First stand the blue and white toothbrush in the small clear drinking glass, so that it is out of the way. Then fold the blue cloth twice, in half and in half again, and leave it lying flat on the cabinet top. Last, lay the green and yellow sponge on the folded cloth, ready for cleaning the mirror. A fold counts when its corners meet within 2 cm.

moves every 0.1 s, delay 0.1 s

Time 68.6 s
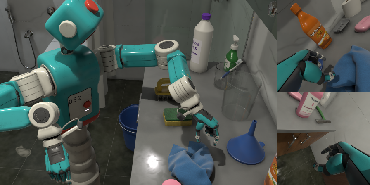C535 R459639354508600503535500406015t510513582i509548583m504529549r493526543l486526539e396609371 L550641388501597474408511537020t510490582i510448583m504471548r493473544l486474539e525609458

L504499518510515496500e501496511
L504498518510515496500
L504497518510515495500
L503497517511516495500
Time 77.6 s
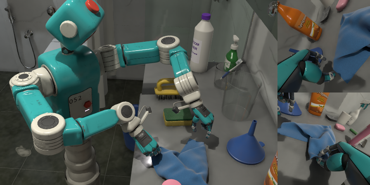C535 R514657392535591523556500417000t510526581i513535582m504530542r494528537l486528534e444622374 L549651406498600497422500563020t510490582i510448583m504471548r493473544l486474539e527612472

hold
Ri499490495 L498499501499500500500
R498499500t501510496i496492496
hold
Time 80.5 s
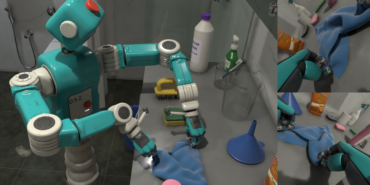C535 R513658392534591524558500418000t503532578i512532581m504530542r494528537l486528534e443622374 L543663406493600497461500592000t511475579i511464580m505471547r494473542l486474537e527617476

Lt500495499i500505499m500500498r500500498
Lt500494498i500506498m500500498r500500498
Li501506498m500500498l500500498
Lt501493498i501506498m500500498r500500498
Lm500500498l500499499
Li501507498r500499499
Lt500492497m500499499
Lt501492497
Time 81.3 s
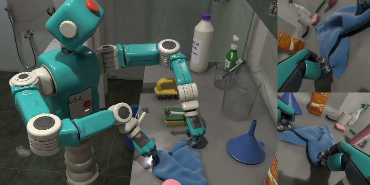C535 R512657392534591524558500418000t503532578i512532581m504530542r494528537l486528534e443622374 L543663406493600497461500592000t511474580i511465581m505471542r494473538l486473534e527617475

Lt501491497i502508497r500499499
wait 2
Lt500490496i500509496
R498498501 L498499501
R498489503498499500500 L500489503499503498500
R498478506496499501500 L502476504497505495500
R496471509495498501500 L504466505496507494500
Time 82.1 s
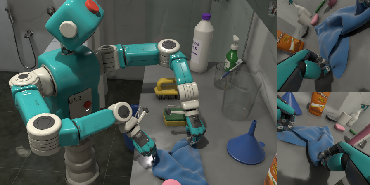C535 R512656392533591523558499419000t503532578i512532581m504530542r494528537l486528534e443621374 L544661407494600497462500592000t510474581i511465581m505470542r494472537l486473534e527617476

R495467511494498500500 L505463505496508494500
R494466511494498500500 L506463505495509493500
R495464512494498501500 L505462505495509493500
R496462511493498501500 L507460507494510492500e498490504
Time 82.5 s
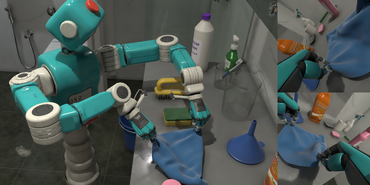C535 R511643396532593516560493420000t503532578i512532581m504530542r494528537l486528534e444612375 L547647409503600491473509596000t510474580i511465581m505470542r494472537l486473534e526614480

R496459511492497501500 L508458508494511491500
R495458511491497500500 L508457508494512490500
R495458511491497500500 L506457507493512490500
R496458512492497501500 L506457507493512490500
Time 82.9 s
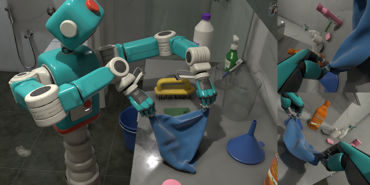C535 R510626400531595506563485424000t503532578i512532581m504530542r494528537l486528534e445601379 L551629411513597481491520598000t510474580i511465581m505470542r494472537l486473534e525611483

R495459514492497501500 L506458508494512490500
R495461513492497500500 L506460508494512491500
R495465511492498500500 L506463506494510492500
R495474508494498500500 L506472504496507494500
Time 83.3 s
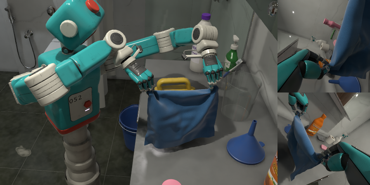C535 R509609405530595496567476429000t503532578i512532581m504530542r494528537l486528534e446591386 L554612414522593469511529595000t510473580i511465581m505470542r494472537l486473534e525607482

R496484505 L504482502498505496500
R497493502499500500500 L501490500
R498498501499500500500
L498499501500500499500
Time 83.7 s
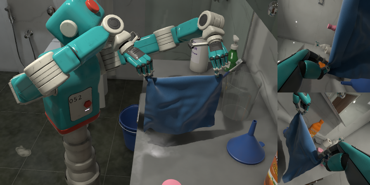C535 R508601408529595491568473432000t503532578i512532581m504530542r494528537l486528534e445587390 L557603415524590464521532592000t510473580i511464581m505470542r494472537l486473534e524604478

hold
hold
hold
L498500500
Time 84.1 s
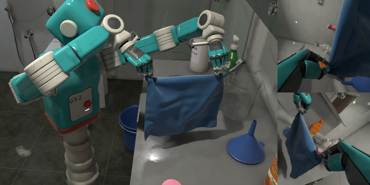C535 R508601408529595491568472432000t503532578i512532581m504530542r494528537l486528534e445587390 L557603415525590463521532592000t510473580i511464581m505470542r494472537l486473534e524604478

hold
hold
hold
hold
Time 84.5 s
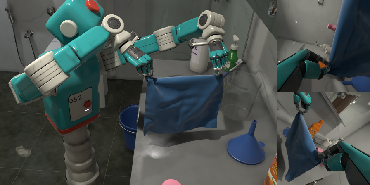C535 R508601408529595491568472432000t503532578i512532581m504530542r494528537l486528534e445587390 L557603415525590464521532592000t510473580i511464581m505470542r494472537l486473534e524604478

hold
hold
hold
hold
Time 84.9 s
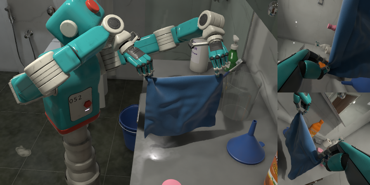C535 R508601408529595491568472432000t503532578i512532581m504530542r494528537l486528534e445587390 L557603415525590464521532592000t510473580i511464581m505470542r494472537l486473534e524604478

hold
hold
hold
hold
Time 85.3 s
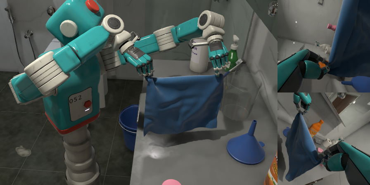C535 R508601408529595491568472432000t503532578i512532581m504530542r494528537l486528534e445587390 L557603415525590464521532592000t510473580i511464581m505470542r494472537l486473534e524604478

hold
hold
hold
hold
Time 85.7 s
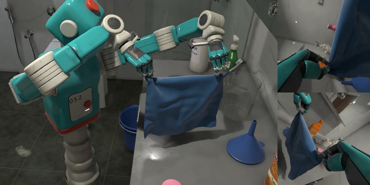C535 R508601408529595491568472432000t503532578i512532581m504530542r494528537l486528534e445587390 L557603415525590464521532592000t510473580i511464581m505470542r494472537l486473534e524604478

hold
hold
R499500492 L498500491498497498500
R501502482499501500500 L499501482496494497500
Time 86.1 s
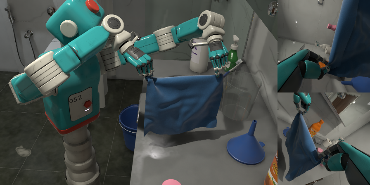C535 R508601408529595491568472432000t503532578i512532581m504530542r494528537l486528534e445587390 L557603415525590464521532592000t510473580i511464581m505470542r494472537l486473534e524604478

R502503472498502499500 L500503472494491495500e500498491
R502503466497502499500 L502505466493489494500
R502504463497502499500 L503504463493488493500
R503506463497502499500 L504504462493487493500
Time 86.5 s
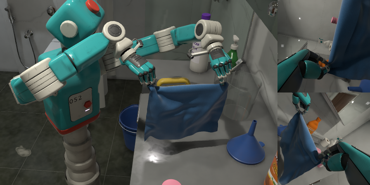C535 R509602397530595488567470432000t503532578i512532581m504530542r494528537l486528534e443590386 L559604404535585461512538592000t510473580i511464581m505470542r494472537l486473534e525604475

R504507463497503499500 L503504462492487493500
R504507464 L502504463492488493500
R504506465498502499500 L502504464493488493500
R504505467497502499500 L502503465493488494500
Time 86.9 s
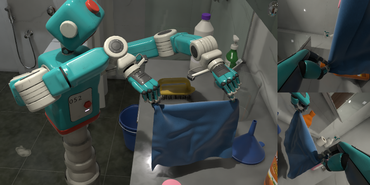C535 R512605381530594483564467431000t503532578i512532581m504530542r494528537l486528534e441594381 L561606388551576460499547588000t510473580i511464581m505470542r494472537l486473534e524602465

R502504471497502499500 L500501469494491495500
R501503477 L499501475495493496500
R501502480499501500500 L498502480496494496500
R500502482499501500500 L498504484497495497500
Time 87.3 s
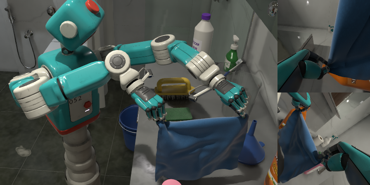C535 R514607368531593480562465430000t503532578i512532581m504530542r494528537l486528534e441597379 L563607374562569462491554584000t510473580i511465581m505470542r494472537l486473534e521602452

R499505492500501500500 L498507494500499500500
R497508505502501500500 L497510506504502504500
R495512517503501500500 L497510519507505506500
R494514523504500500500 L496511526508507507500
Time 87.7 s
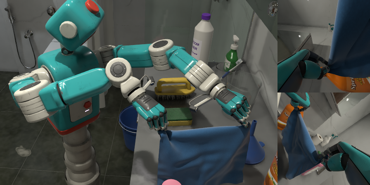C535 R514610364530593480561465429000t503532578i512532581m504530542r494528537l486528534e441598378 L563610370562569464489554583000t510473580i511465581m505470542r494472537l486473534e520604448

R495515525504500500500 L495512527508508507500
R495515525504500500500 L494514526508507507500e507502519
R495519526505499501500 L494518527509506508500
R494524527506499501500 L493521529509505508500
